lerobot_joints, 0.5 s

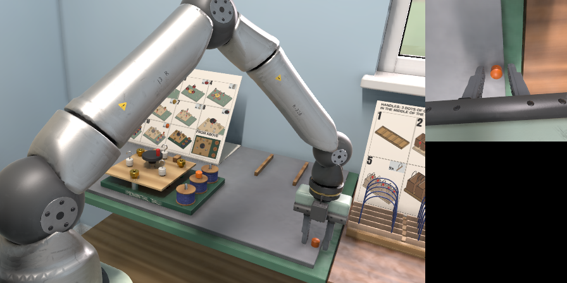R joints 13 49 -29 97 33 42 -59, 493 -304 25, 0 0 -100, 0 -100 0, 36. Torso joints 480. Base. Camera -250 -387 539, 84 40 -38, 44 -89 5
{"j1.pos": 13.2, "j2.pos": 49.2, "j3.pos": -28.9, "j4.pos": 97.1, "j5.pos": 32.7, "j6.pos": 42.4, "j7.pos": -58.6, "grip.pos": 33, "t1.pos": 479.7, "forward.pos": 0.0, "left.pos": 0.0, "turn_left.pos": 0.0}

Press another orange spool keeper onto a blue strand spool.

{"j1.pos": 13.2, "j2.pos": 49.4, "j3.pos": -28.8, "j4.pos": 97.0, "j5.pos": 32.9, "j6.pos": 42.3, "j7.pos": -58.3, "grip.pos": 5, "t1.pos": 480.8, "forward.pos": -0.1, "left.pos": 0.0, "turn_left.pos": 0.0}
